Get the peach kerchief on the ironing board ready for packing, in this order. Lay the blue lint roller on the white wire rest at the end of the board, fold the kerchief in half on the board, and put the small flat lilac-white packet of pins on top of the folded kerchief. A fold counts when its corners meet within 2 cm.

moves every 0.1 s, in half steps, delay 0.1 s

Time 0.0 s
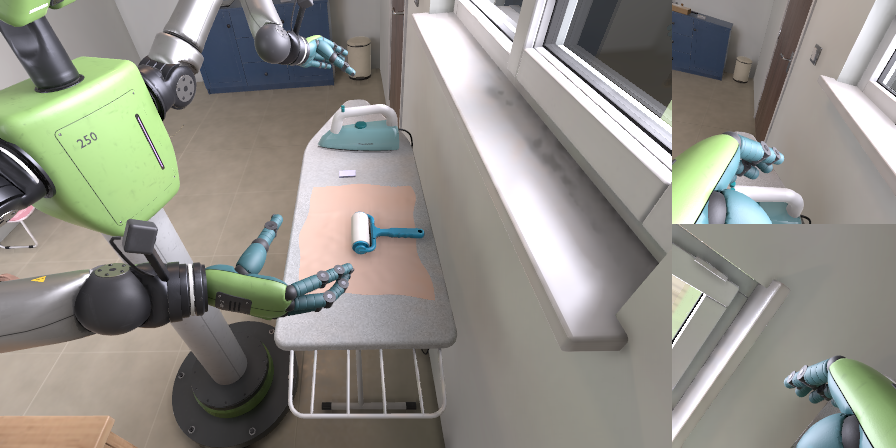C544 R484585326554514583577531445096t515488623i521606624m504606625r487607622l472604602e363548272 L500581476581557515516503401096t515512623i521394624m504394625r487393622l472396602e432522512

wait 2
Ri501500500r500489501l500498501
Ri502500500m501500500r500458494l502476507
Ri502500500m502500500r502437467l506446496
Rr503450448l507439468
Rl505462455
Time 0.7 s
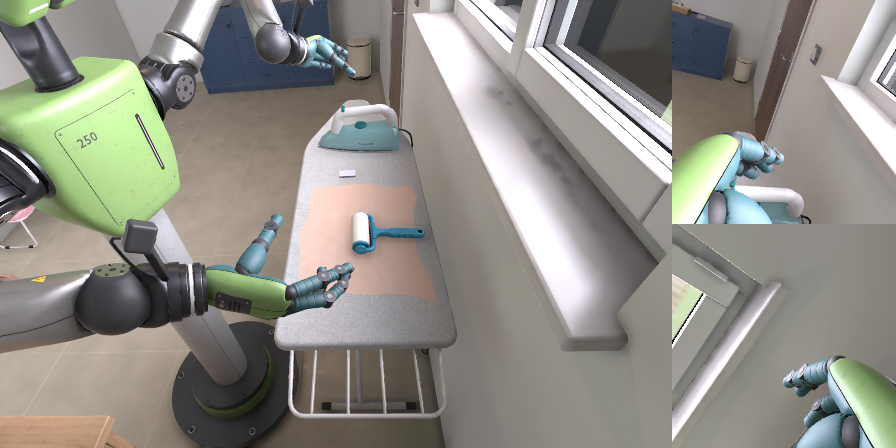C544 R484585326554514583577531445096t515488623i523605624m505606625r488550602l476562605e363548272 L500581476581557515516503401096t515512623i521394624m504394625r487393622l472396602e432522512

Rl501489465
Rl500500486
Rr500501495l501500495
R502500500502500500500l501501497
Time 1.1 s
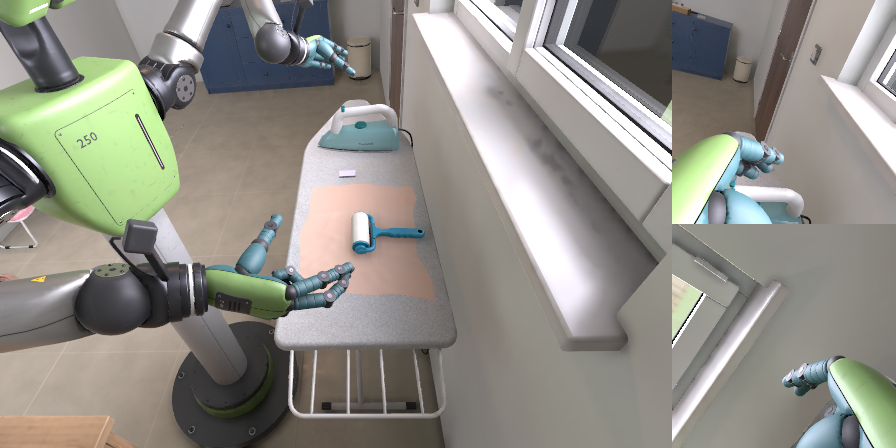C544 R484585326554514583577531445096t515488623i523606624m506606625r490540571l478538563e363548272 L500581476581557515516503401096t515512623i521394624m504394625r487393622l472396602e432522512

R510498503506502502500l500501497
R524496509516506505500r500500499l500501499
R539494516528512508500
R553496523539516514500
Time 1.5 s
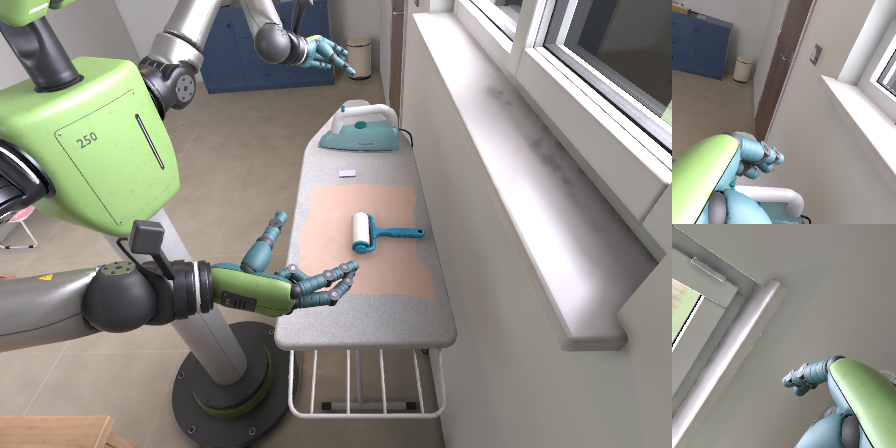C544 R488585328556508582574538445096t515488623i523606624m506606625r490540566l479539560e368549272 L500581476581557515516503401096t515512623i521394624m504394625r487393622l472396602e432522512

R568498532551518517500
R578502544563520521500
R585510556575524526500
R588518567584528532500
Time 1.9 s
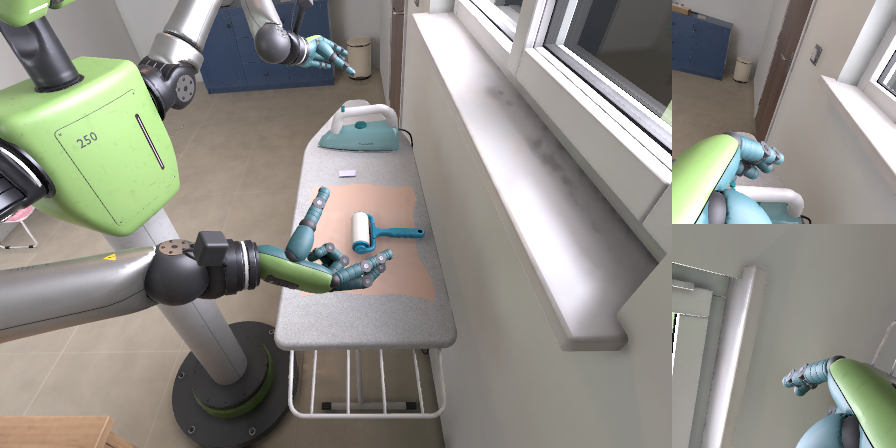C544 R504584335568485572560569459096t515488623i523606624m506606625r490540566l479539560e386553277 L500581476581557515516503401096t515512623i521394624m504394625r487393622l472396602e432522512

R586532582594530537500
R581548592602532543500
R572566604611534550500
R556582611611534556500
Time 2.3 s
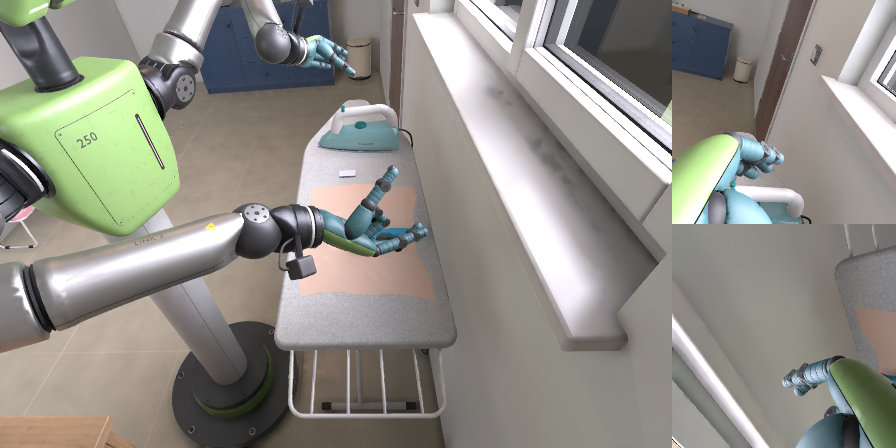C544 R523591352588468535530595511096t515488623i523606624m506606625r490540566l479539560e409568289 L500581476581557515516503401096t515512623i521394624m504394625r487393622l472396602e432522512

R538596610603534559500
R524608607593532561500e560602577
R511612602583528562500e544604576
R497608598575526560500e532598574
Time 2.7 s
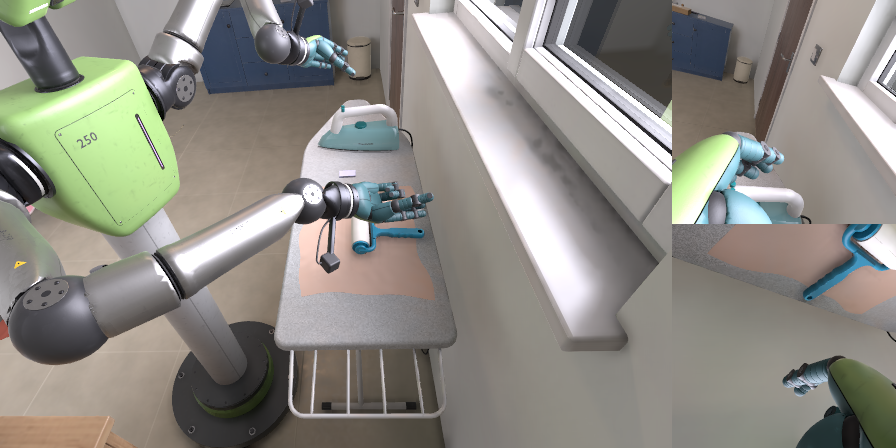C544 R531611372600495500504574567096t515488623i523606624m506606625r490540566l479539560e420584302 L500581476581557515516503401096t515512623i521394624m504394625r487393622l472396602e432522512

R485600597569526560500e520590573
R477588593563522557500e512578567
R472574584555518549500e505566560
R472560572544516544500e501556552
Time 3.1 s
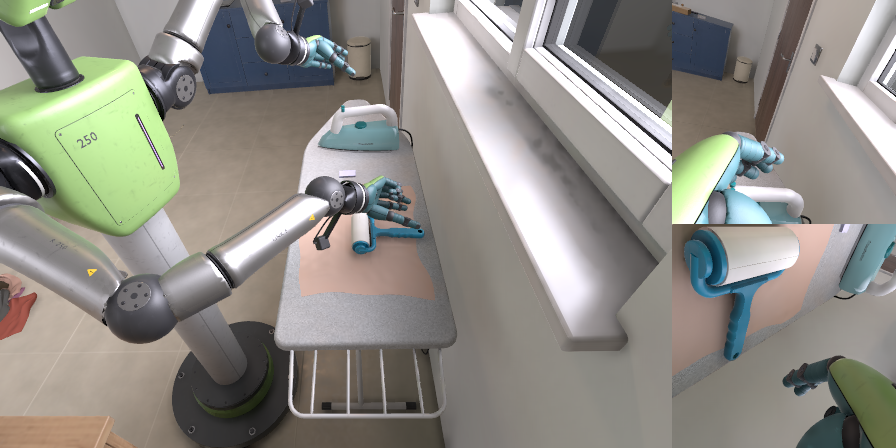C544 R527637395587548492496523597096t515488623i523606624m506606625r490540566l479539560e425607321 L500581476581557515516503401096t515512623i521394624m504394625r487393622l472396602e432522512

R477542555532512534500e498542540
R482526537521506523500
R491514519513504511500
R496506506504502504500
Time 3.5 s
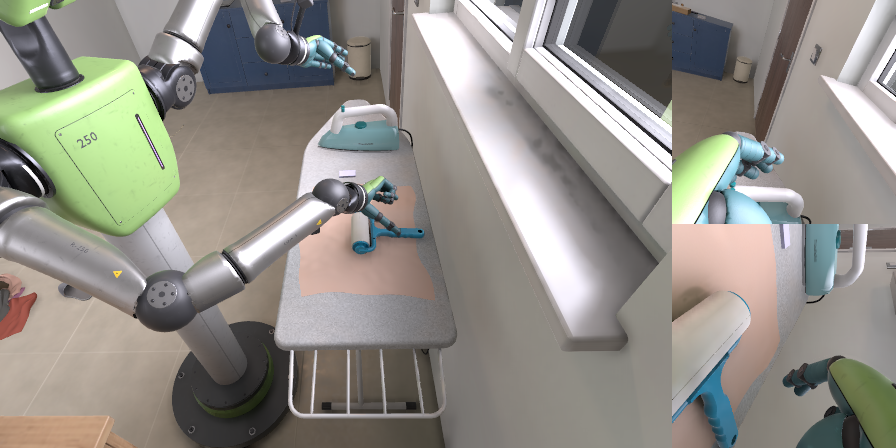C544 R522646406574568499501501600096t515488623i523606624m506606625r490540566l479539560e425614327 L500581476581557515516503401096t515512623i521394624m504394625r487393622l472396602e432522512

hold
hold
R502512500t500501500i500497501m500499500
R504528502t500506501i500490501m500493500
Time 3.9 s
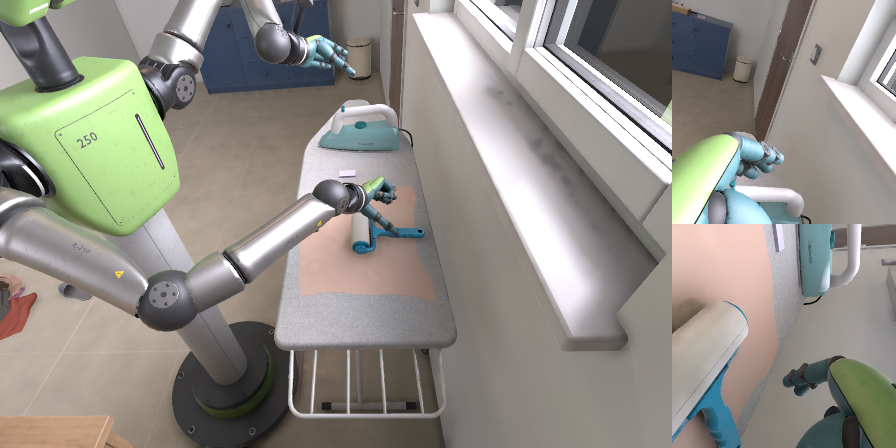C544 R522646406573568499502500600096t515488623i523605624m506606625r490540566l479539560e425614327 L500581476581557515516503401096t515512623i521394624m504394625r487393622l472396602e432522512

R506542502t500512501i500486501m500488500
R506546502t500514501i501488500m500488500
R504540502t500512500i501489500m500488500
R502528502t500510500i500496500m500490500e502500506
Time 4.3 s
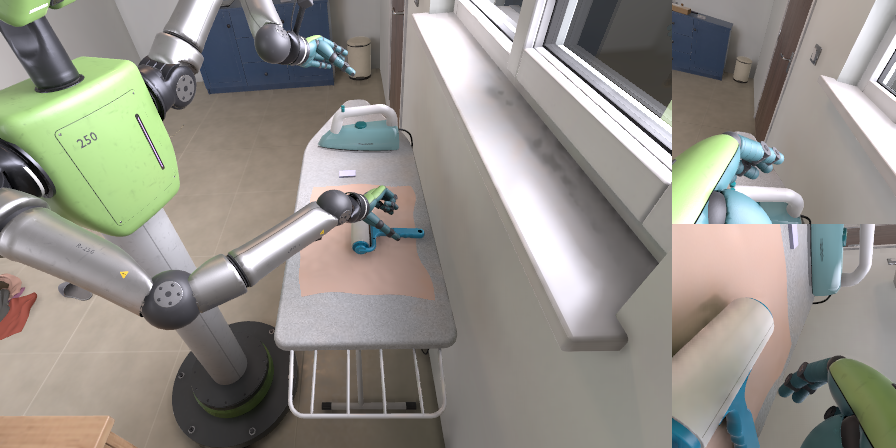C544 R523654407573568499502500600079t515499624i523591626m506595625r490540566l479539560e424617330 L500581476581557515516503401096t515512623i521394624m504394625r487393622l472396602e432522512

R502514500i500496500m500495500
Rt500502500i499500500m501500500
R500500500500498500500t500507500i500496500m500498500r500500499l500500499
Rt500501500i500499500m500498500r500499500
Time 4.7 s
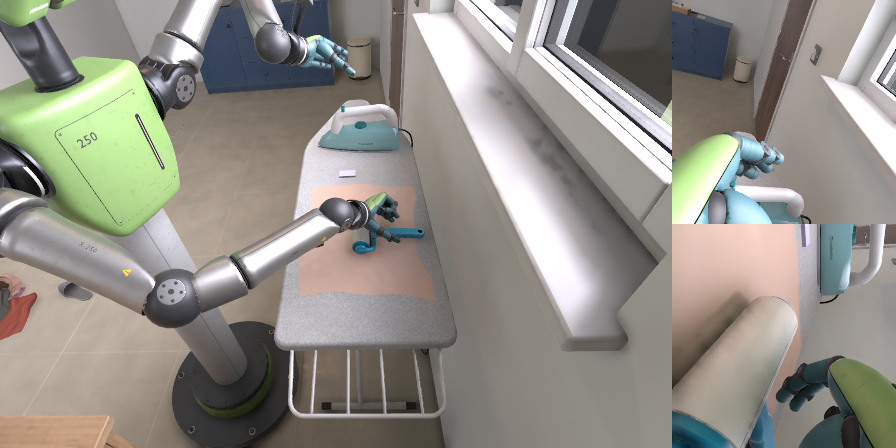C544 R523658407573568499502500600063t515508624i524586626m506587625r490540566l479539560e424617330 L500581476581557515516503401096t515512623i521394624m504394625r487393622l472396602e432522512

Rt500505500i500498500m500497500r500500499
Rt500497500i500501500m500499500r500500501
R500500500l500500501
R500502500t500497500
hold
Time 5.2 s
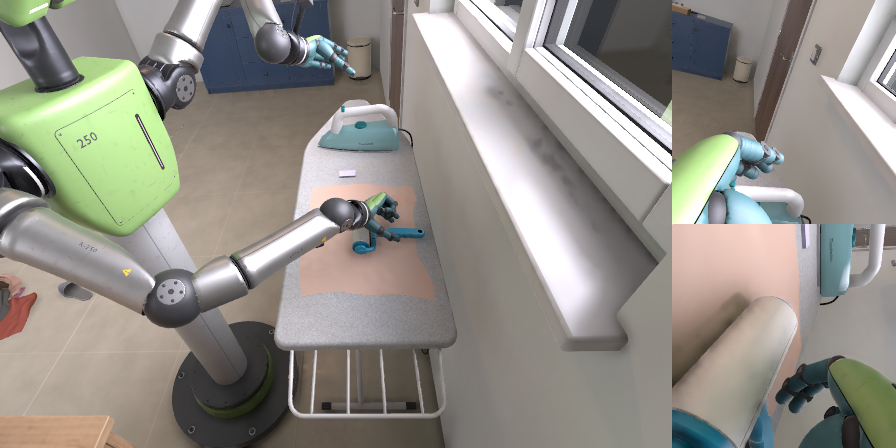C544 R523658407573568499501500600060t515510624i524585626m506584625r490540567l479539560e424617330 L500581476581557515516503401096t515512623i521394624m504394625r487393622l472396602e432522512

R500504502500502500500r500500499
R500506502
R500510500
R500512500e502494498
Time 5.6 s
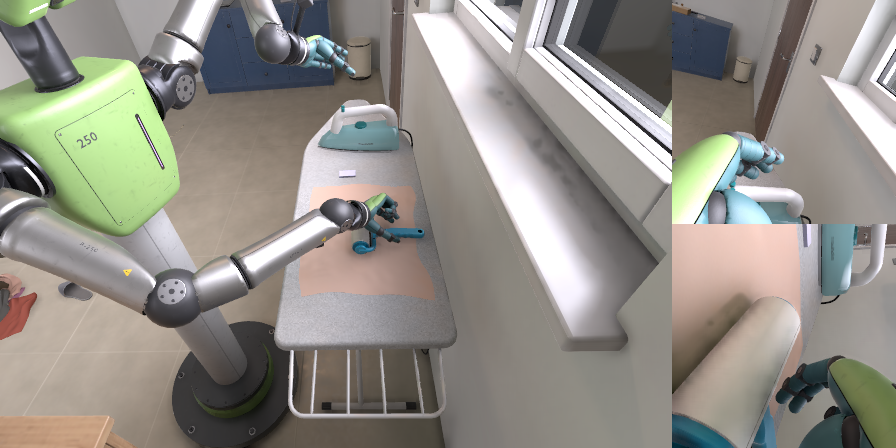C544 R523659407573568499502500600060t515509624i524585626m506584625r490540566l479539560e424618331 L500581476581557515516503401096t515512623i521394624m504394625r487393622l472396602e432522512

R498512500e504492498
R500510498e502496498
R500512498e502498502
R500512500e502498502
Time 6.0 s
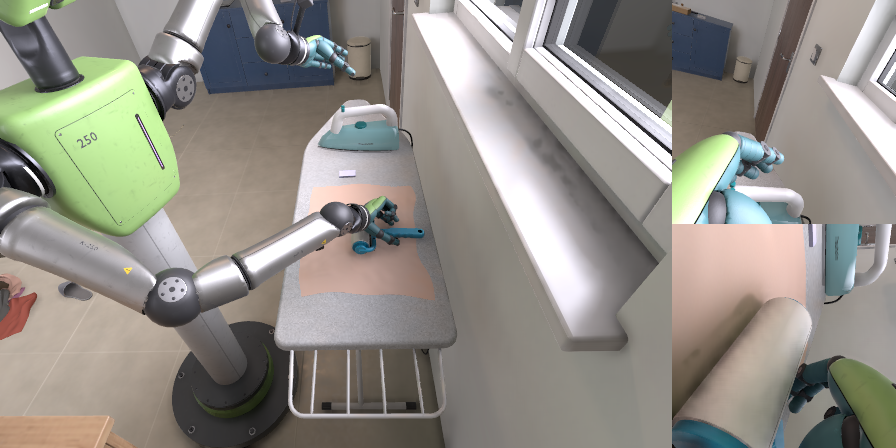C544 R523661407573568499502500600060t515509624i524585626m506584625r490540566l479539560e425616331 L500581476581557515516503401096t515512623i521394624m504394625r487393622l472396602e432522512

R500512500e502498502
R500512500e502498502
R500498500e500502500
Ri502501500
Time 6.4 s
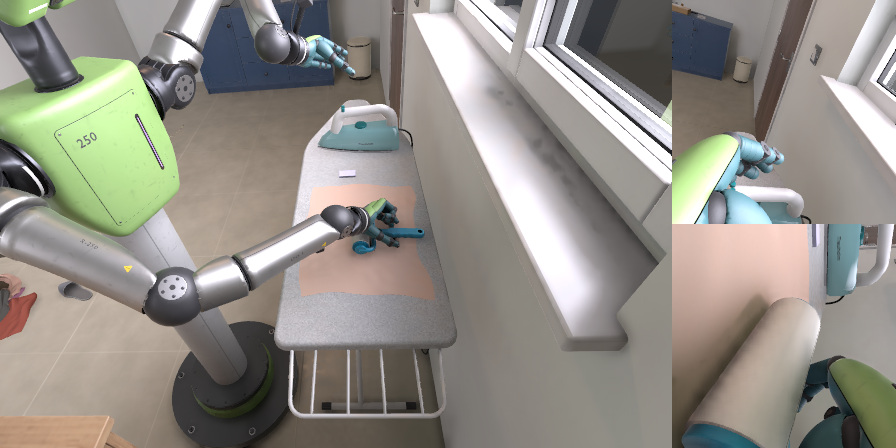C544 R523663407573568499501499600060t515509624i522584625m506584625r490540566l479539560e425616331 L500581476581557515516503401096t515512623i521394624m504394625r487393622l472396602e432522512

hold
hold
hold
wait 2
R500498500e504488496
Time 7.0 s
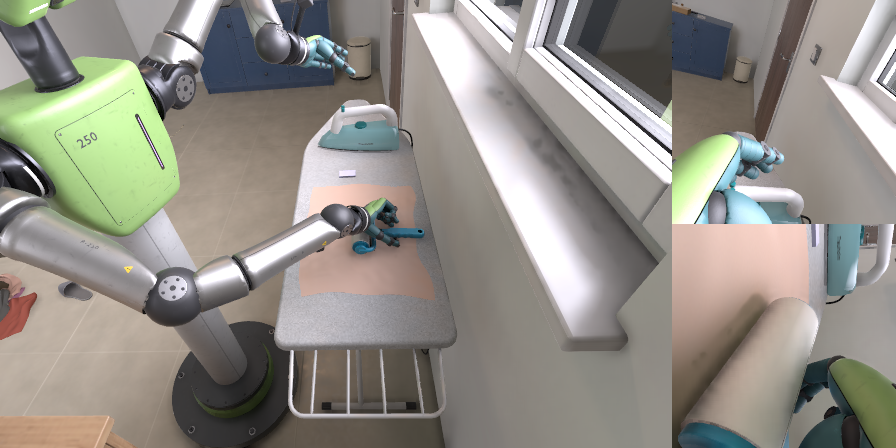C544 R523662407573568499502500600060t515509624i524584625m506584625r490540566l479539560e425616331 L500581476581557515516503401096t515512623i521394624m504394625r487393622l472396602e432522512

hold
hold
hold
Rt500503500i499497500m500497500
Rt500505500i499495500m500495500
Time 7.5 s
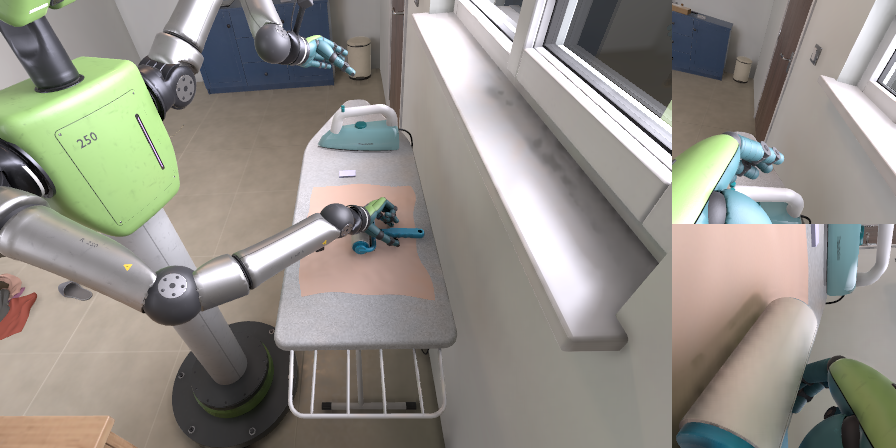C544 R523662407573568499502500600059t515510624i524584625m506584625r490540566l479539560e425615330 L500581476581557515516503401096t515512623i521394624m504394625r487393622l472396602e432522512

Ri500495500m500495500
Rt500504500i500495500m500495500
Rt500504500i500495500m500495500
Rt500504500i500495500m500495500
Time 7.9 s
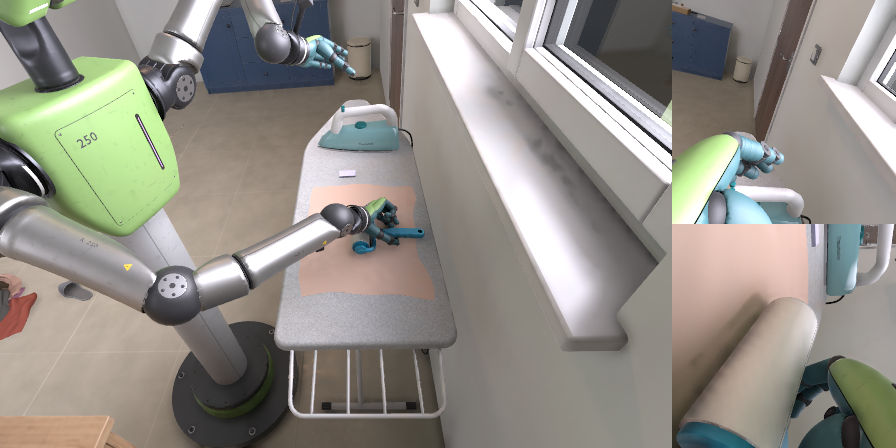C544 R523662407573568499502500600047t515515624i524577625m506577625r490540566l479539560e425615330 L500581476581557515516503401096t515512623i521394624m504394625r487393622l472396602e432522512

Rt500504500i500495500m500495500
Rt500504500i500495500m500495500
Rt500504500i500495500m500495500
Rt500504500i500495500m500495500
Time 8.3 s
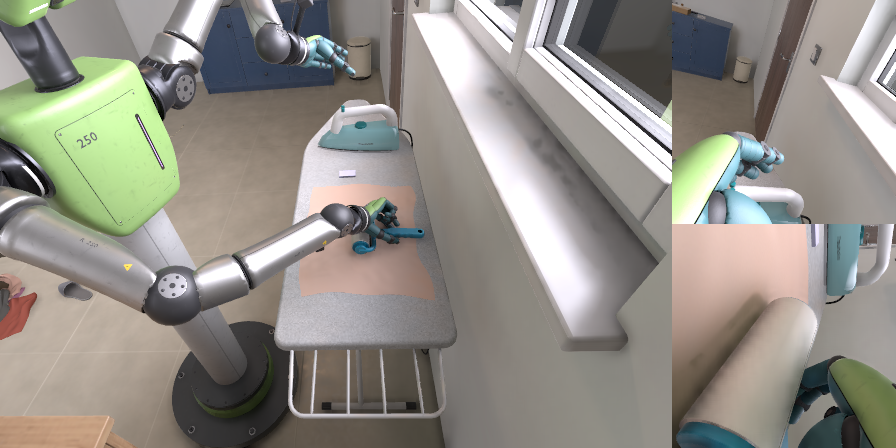C544 R523662407573568499502500600036t515520624i524571625m506571625r490540566l479539560e425615330 L500581476581557515516503401096t515512623i521394624m504394625r487393622l472396602e432522512

Rt500505500i500495500m500495500
Rt500505500i500495500m500495500
Rt500505500i500495500m500495500
Rt500505500i500495500m500495500
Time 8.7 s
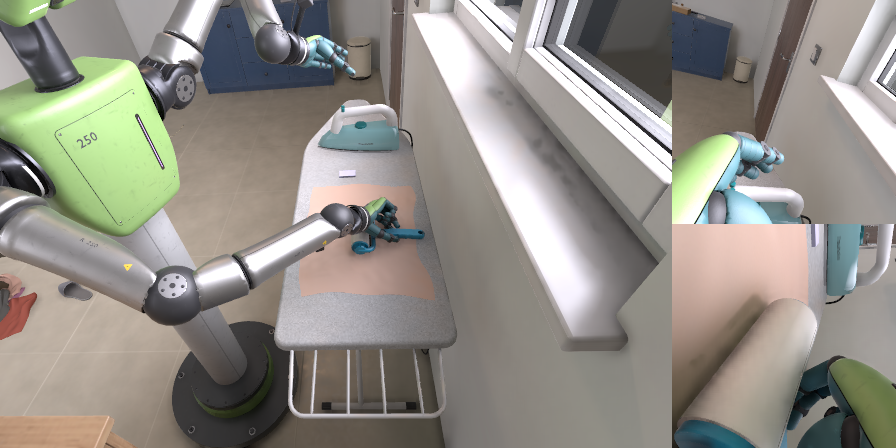C544 R523662407573568499502500600025t515525625i524565626m506565626r490540566l479539560e425615330 L500581476581557515516503401096t515512623i521394624m504394625r487393622l472396602e432522512

Rt500501500i500499500m500499500
Rt501514496i499494498m500494497r500500499l500500498
Rt502526491i498488495m500489494r500500497
Rt503534486i498483493m499484492l501500497
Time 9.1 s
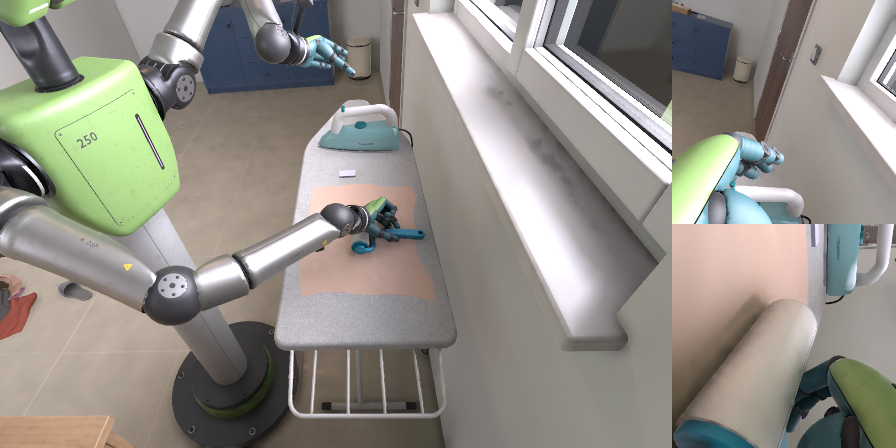C544 R523662407573568499502500600022t516527624i524564625m506564625r490540565l478539559e425615330 L500581476581557515516503401096t515512623i521394624m504394625r487393622l472396602e432522512

Ri498484494m499485493r500500497
Ri497483494m499484493r500500497l501501497
R500498498i497483494r500500497
R500484496500498500500r500500497l500500498
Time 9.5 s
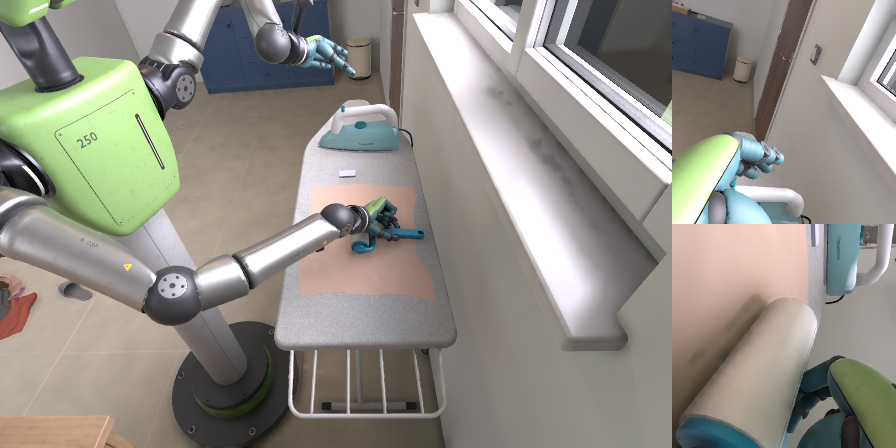C544 R523662407573568499502500600021t516528624i523564625m506563625r490540561l479540555e425615330 L500581476581557515516503401096t515512623i521394624m504394625r487393622l472396602e432522512

R498466492500496500500t503532487r500500497l500500498
R495446482500492500500
R492432468500490500500r500501498l500501498
R485432445500486500500
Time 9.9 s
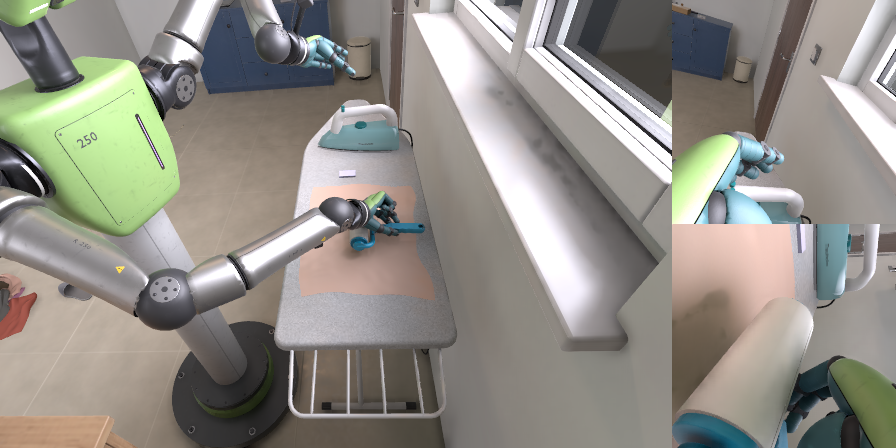C544 R522653404573568502497500600021t516528624i524564625m506563625r491540558l479540553e426612326 L500581477581557515516503401096t515512623i521394624m504394625r487393622l472396602e432522512

R478446423500484502500
R475468405500486502500r499501499l500501499
R473488399500486500500e458504430
R471500397500486500500e452508434
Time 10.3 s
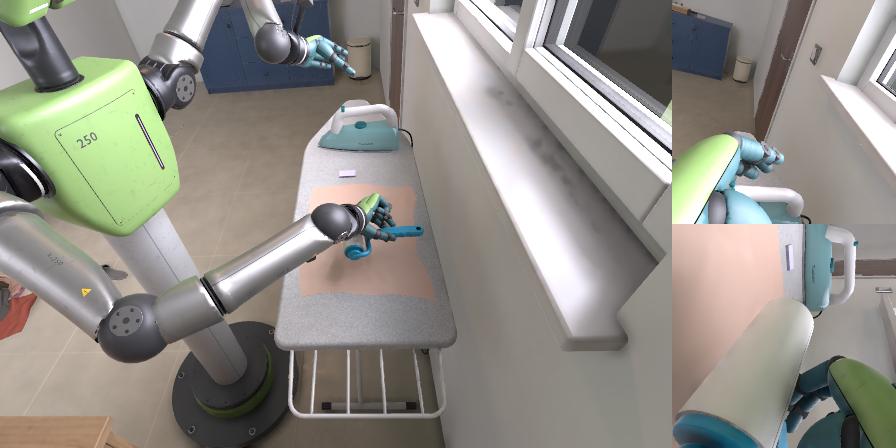C544 R517643384573568510485501599021t516528624i524564625m506563625r490541557l478541552e418609308 L500581477581557515516503401096t515512623i521394624m504394625r487393622l472396602e432522512

R470502395500486502500r500501499e453510442
R468504396500488502500e451510449
R469504398500488502500e454508454
R470504395500486502500e456506458
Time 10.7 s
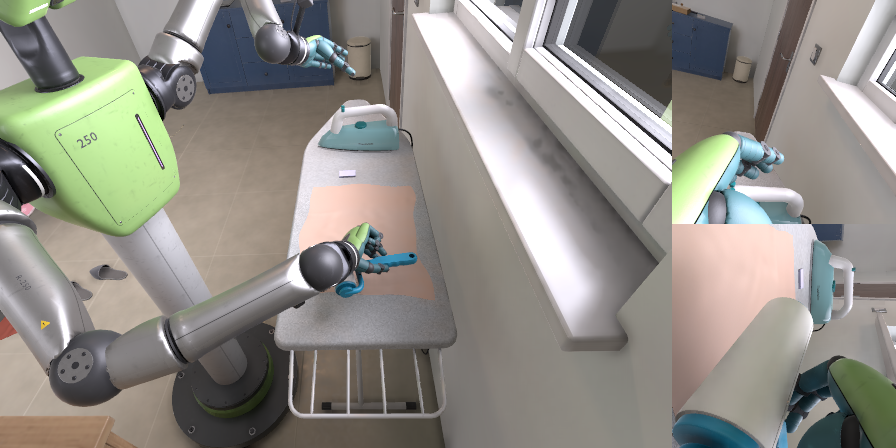C544 R510643362571568517476500597021t516528624i524564625m506563625r490542556l478542551e408611297 L500581476581557515516503401096t515512623i521394624m504394625r487393622l472396602e432522512

R470504393500486500500e460502464
R470504395500488500500e462500466
R470504395500488502500e468496472
R473508399500486502500e475494477
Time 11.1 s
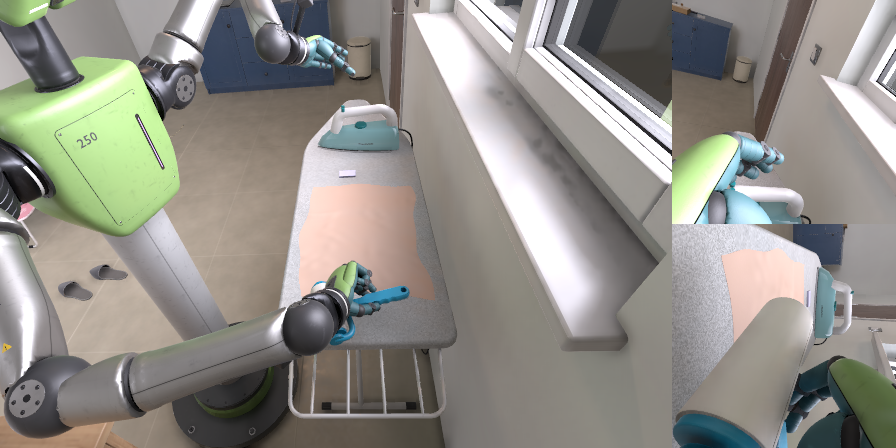C544 R503644340569568525466500594021t516528624i524564625m506563625r490542556l478542551e399611289 L500581476581557515516503401096t515512623i521394624m504394625r487393622l472396602e432522512

R473514403500488502500
R478528421500490500500
R483544441500494500500
R488556461
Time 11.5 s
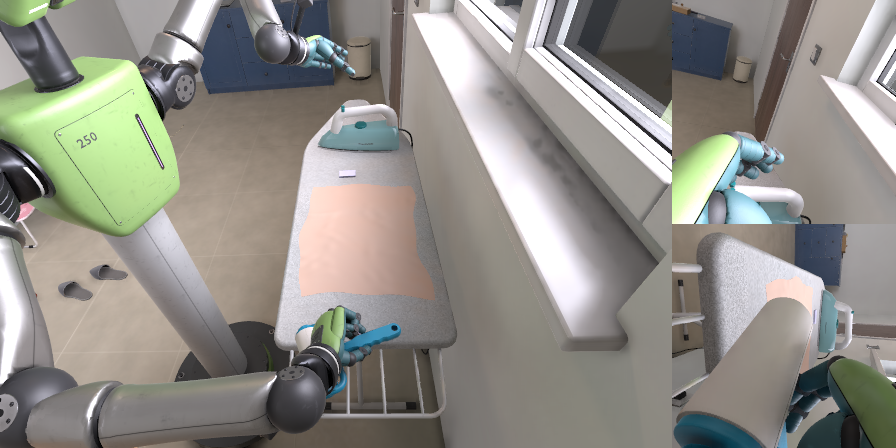C544 R498650323567568530459500591021t516528624i524564625m506563625r490542556l478542551e396612287 L500581476581557515516503401096t515512623i521394624m504394625r487393622l472396602e432522512

R493560474
R495550486
R498534492
R500516496
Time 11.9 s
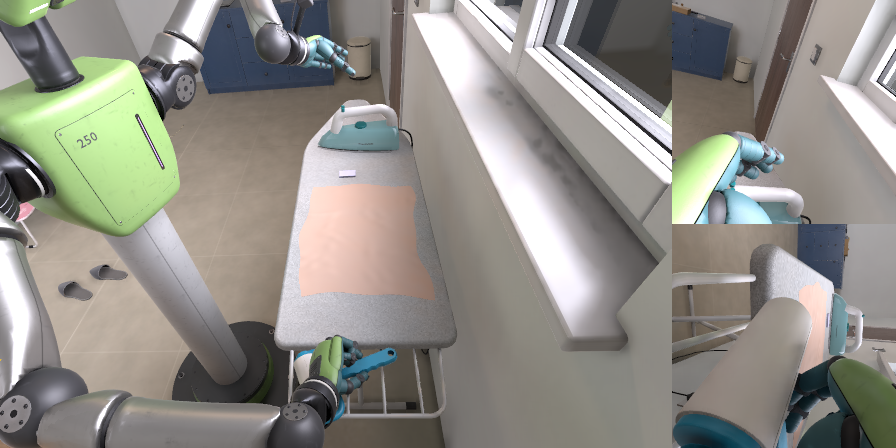C544 R497660319567568530459500591021t516528624i524564625m506563625r490542556l478542551e396616289 L500581476581557515516503401096t515512623i521394624m504394625r487393622l472396602e432522512

R500506498498500502500
hold
hold
R500500500
R500504500
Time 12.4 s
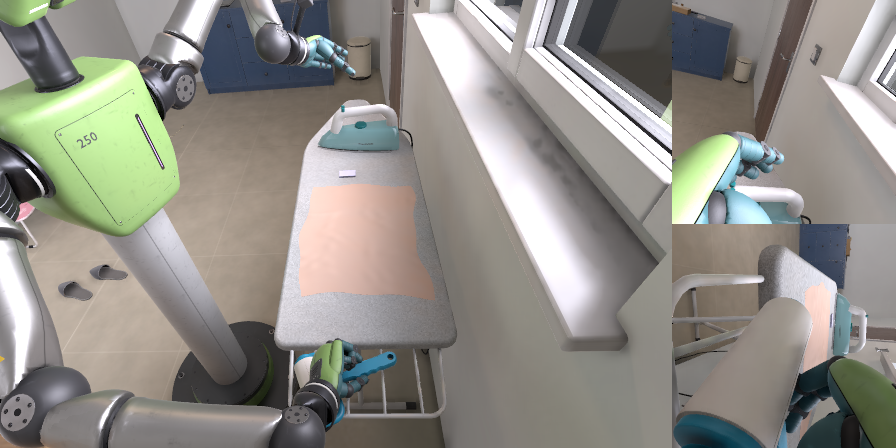C544 R497661319566569530459500591021t516528624i524564625m506563625r490542556l478542551e396616289 L500581476581557515516503401096t515512623i521394624m504394625r487393622l472396602e432522512

R500508500e500498498
R500512500e500498500
R500510500
R500512502
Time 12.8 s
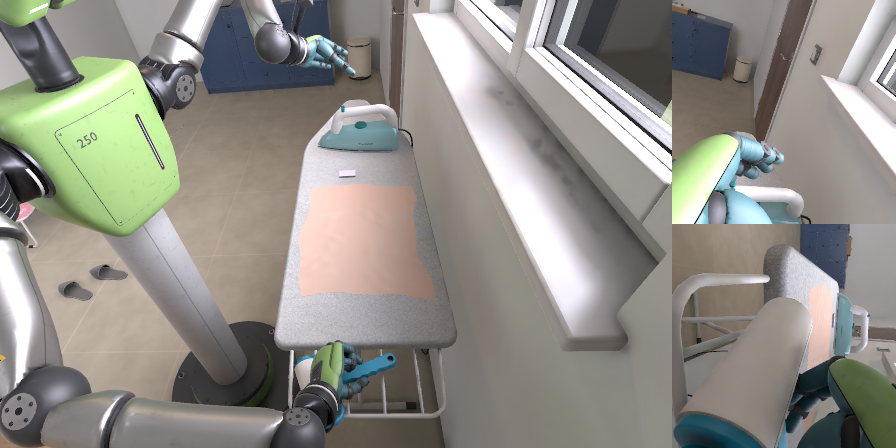C544 R497663319566569530459500591021t516528624i524564625m506563625r490542556l478542551e396616290 L500581476581557515516503401096t515512623i521394624m504394625r487393622l472396602e432522512

R500512500
R498512500
R498510500
R500510500
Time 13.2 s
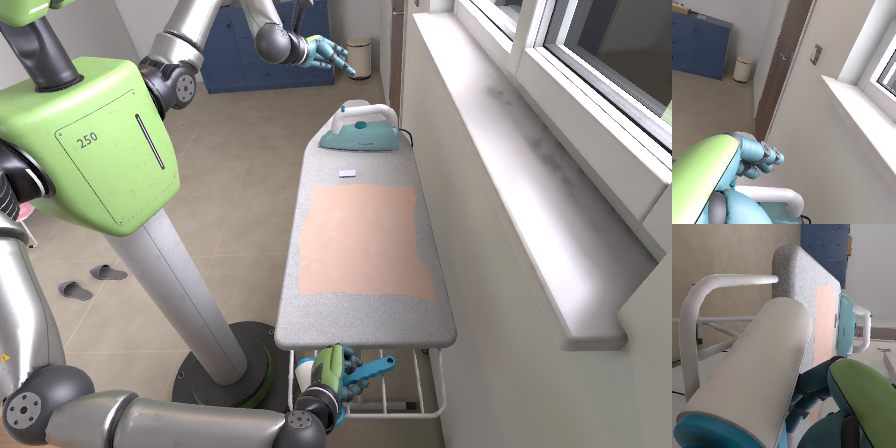C544 R497666319566569530459500591021t516528624i524564625m506563625r490542556l478542551e396617290 L500581476581557515516503401096t515512623i521394624m504394625r487393622l472396602e432522512

R500512500
R500512500
R500500500
hold
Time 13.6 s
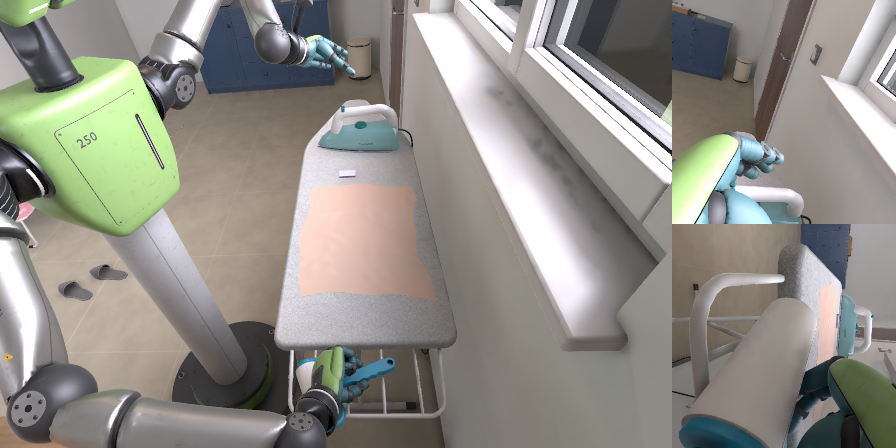C544 R497667319567568530459500591021t515528624i524564625m505563625r490542556l478542551e397618291 L500581476581557515516503401096t515512623i521394624m504394625r487393622l472396602e432522512

hold
hold
hold
Rt502532487i497482493r500501500
Rt502528489i497483494m500486494
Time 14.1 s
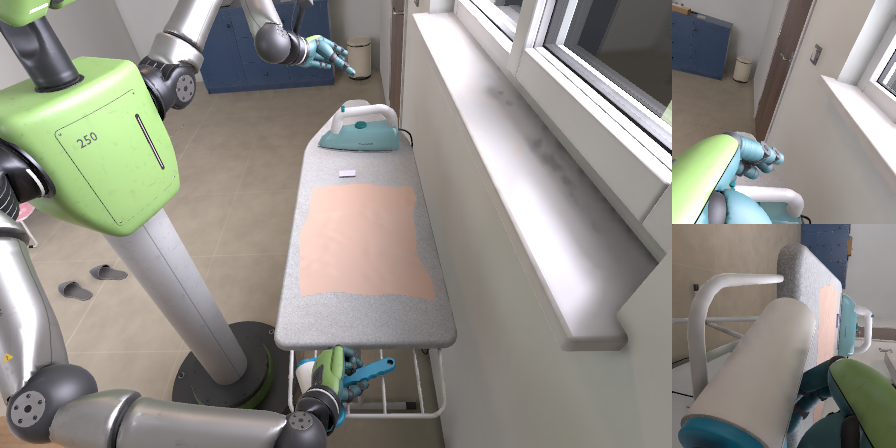C544 R497667319566569530459500591021t515528624i524564625m505563625r490542556l478542551e397617291 L500581476581557515516503401096t515512623i521394624m504394625r487393622l472396602e432522512

Rt501514497i499492498m500494498
Rt501500500i501500500m499500500r500499500
Rt500499500i500501500m500501500
Rt500499500i500502500m500502500
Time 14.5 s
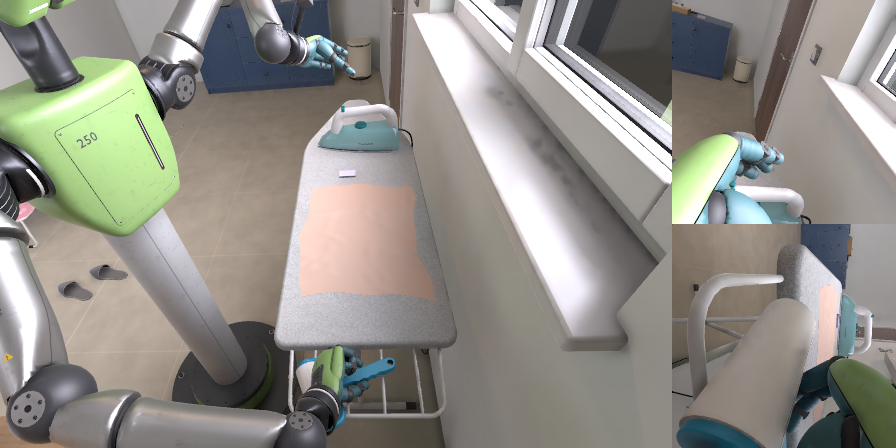C544 R497667319566569530459500591024t515526624i524565626m505565625r490542556l478542551e397617291 L500581476581557515516503401096t515512623i521394624m504394625r487393622l472396602e432522512

Rt500499500i500502500m500502500
Rt500497500i500504500m500504500
Rt500492500i500509500m500509500r500500503l500499501
Rt500493500m501508500r500499504l501498506
Rt500496500r500499507
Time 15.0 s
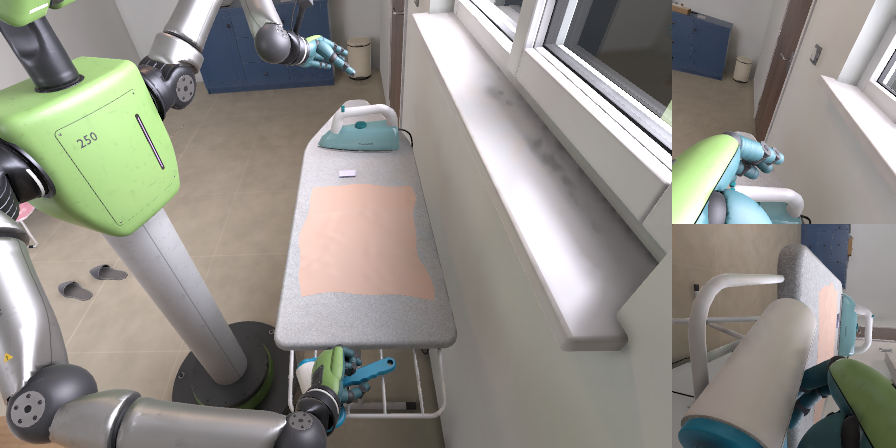C544 R497667319566569530459500591037t515520624i524572626m505572625r490542558l478541552e397617291 L500581476581557515516503401096t515512623i521394624m504394625r487393622l472396602e432522512

Rl500499502
Rr500499504l500500502
Rr500500502
Rr500500502l501499502
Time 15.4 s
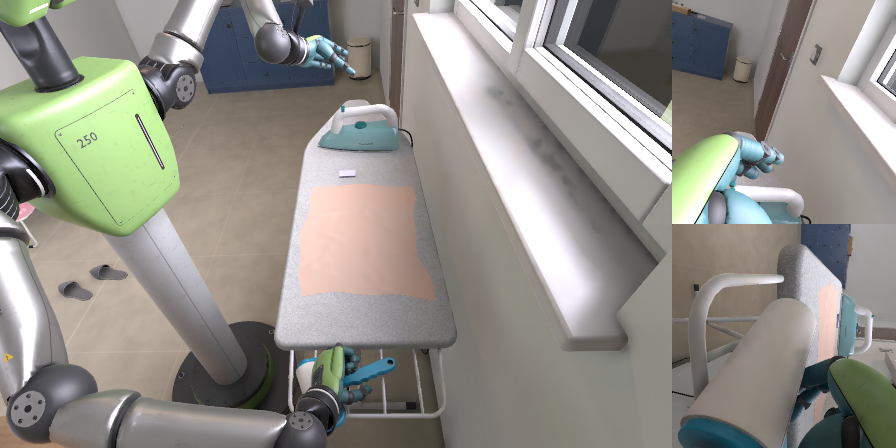C544 R497667319566569530459500591042t515518624i524575626m506575625r490540565l479539558e397617291 L500581476581557515516503401096t515512623i521394624m504394625r487393622l472396602e432522512

Rl500500502
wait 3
Lr500504501
Li501500500m501500500r500524499l501512505
Li502500500m502500500r501557481l504543504
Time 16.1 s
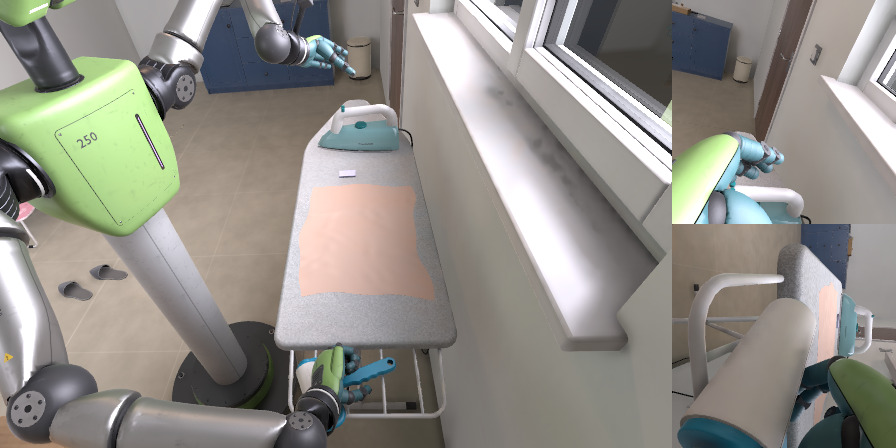C544 R497667319566569530459500591042t515518624i524575626m506575625r490540566l478539559e397617291 L500581476581557515516503401096t515512623i521394624m504394625r487396622l472396602e432522512

Li502500500r502559455l507562480
Lr503537450l505549456
Lr501511468l503521457
Lr501501489l500501476
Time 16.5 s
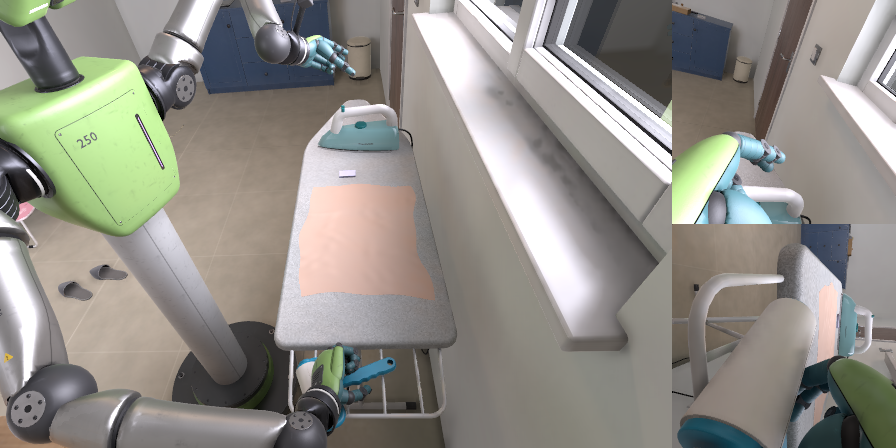C544 R497667319566569530459500591042t515518624i524575626m506575625r490540566l478539559e397617291 L500581476581557515516503401096t515512623i523394624m506394625r490460575l478462574e432522512

Lr500500497l500499493
R500496500 Lt500497501i500507501m500504500r500499496l500499497
R502482504 Lt500491501i500512501m500509500
R505462510 Lt500489501i501514500m500512500l501500499
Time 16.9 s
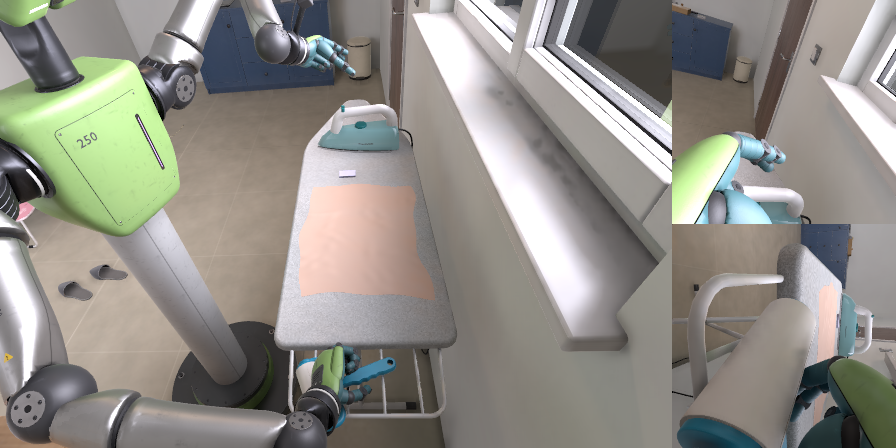C544 R497666319566569530459500591042t515518624i524575626m506575625r490540566l478539559e396617290 L500581476581557515516503401096t515511624i523399625m506396625r490460567l478461560e432522512

R507442520 Lt500489500i501512500m500512500
R510436530500502502500 Lt500489500i500512500m500512500
R508446540502512508500 Lt500487500i500513500m500512500
R504464546505524516500e493486486 Lt500486500i500512500m501512500
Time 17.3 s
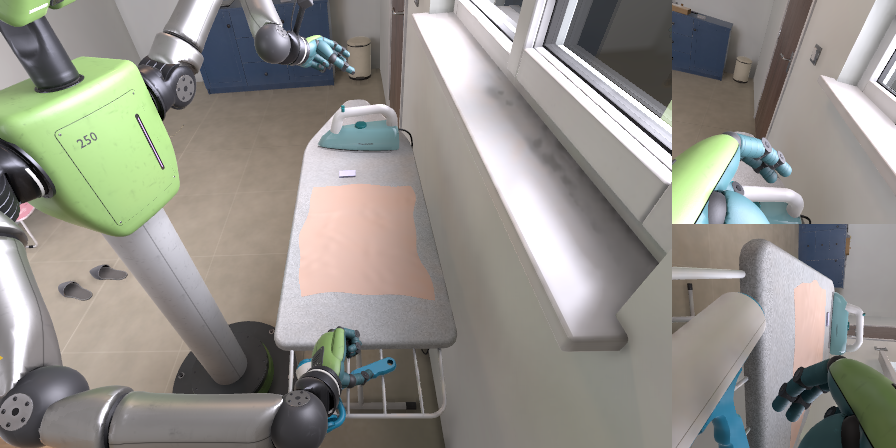C544 R499654324566570529461499592042t515518624i524575626m506575625r490540566l478539559e396614288 L500581476581557515516503401067t515496624i524416625m506412625r490460566l479461559e432522512

R503476552505528520500e493486488 Lt500488500i500506500m501512500
R501484556507528520500e498490494 Lt500490500i500505500m500510500
R499490560507530520500 Lt500497500m500505500
R499490558505530520500 Lt500497500i500503500m500503500
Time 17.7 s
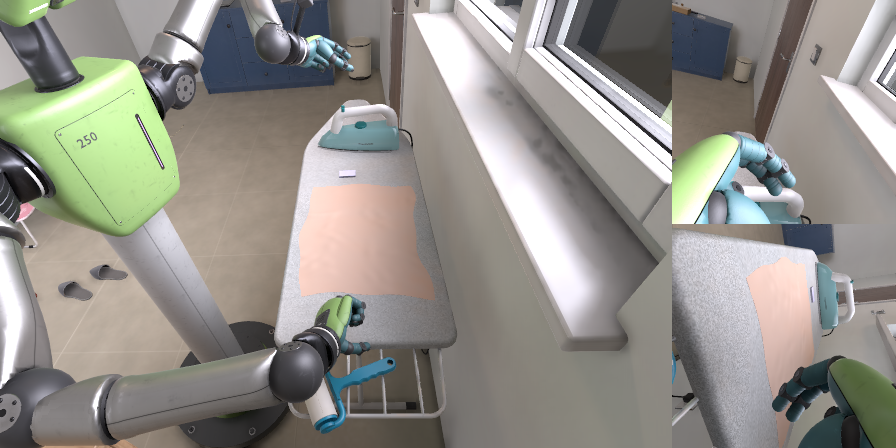C544 R499650334561577519479492597042t515518624i524575626m506575625r490540566l478539559e396611287 L500581476581557515516503401042t515482624i524425625m507425625r490460566l479461559e432522512

R495490558505530520500 Lt500499500i500501500
R491492557507530520500 Lt500493499i499504500m500505499r500500498l500500499
R485492553507530520500 Lt500498500i500501500m500501500r500500499l500500501
R481492551507528520500 Li500499500m500499500l500500501
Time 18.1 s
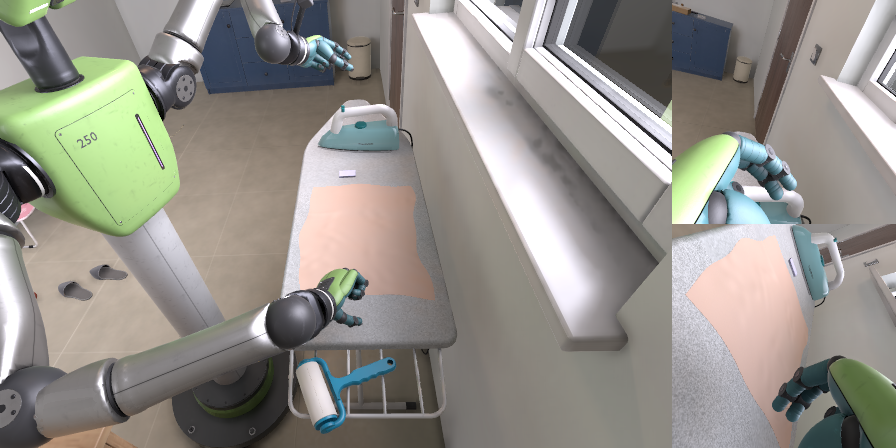C544 R497648347551586509506487599042t515518624i524575626m506575625r490540566l478539559e397608286 L500581476581557515516503401033t515477624i523430625m507430625r490460565l479461559e432522512

R477492549505528520500e508472494 Lr500500501l500500501
R472492546505530520500e508470494 Li500499500
R466492544507530522500e506474494
R462494542507530522500
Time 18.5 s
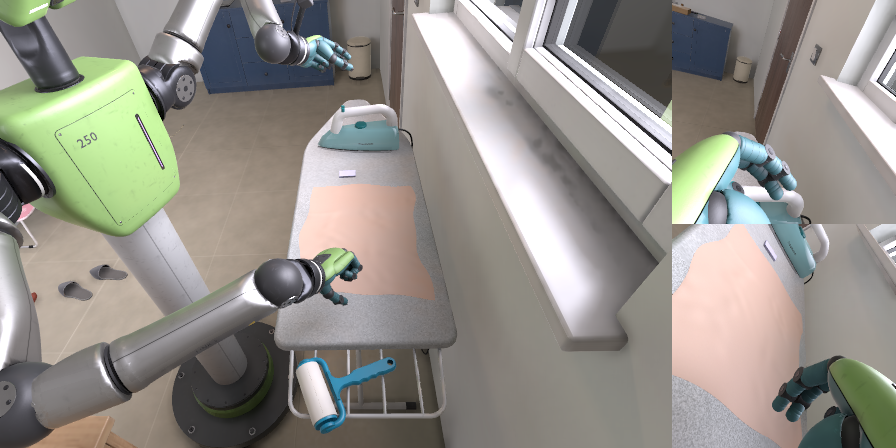C544 R491647357538592502530486594042t515518624i524575626m506575625r490540566l478539559e399602285 L500581477581557515516503401035t515478624i524428625m507428625r490460566l479461560e432522512

R460492540507530522500
R460496538505530522500
R464502534505530522500
R468510530507530520500
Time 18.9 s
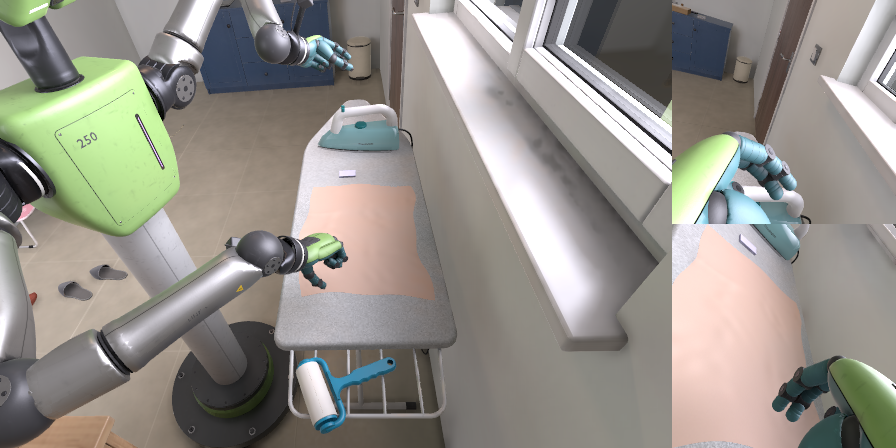C544 R482646366523597499552488585042t515518624i524575626m506575625r490540566l478539559e400601285 L500581476581557515516503401035t515478624i524428625m507428625r490460566l479461560e432522512

R471522524507530520500
R477530517505528520500
R483534511505526520500
R488532505503522516500
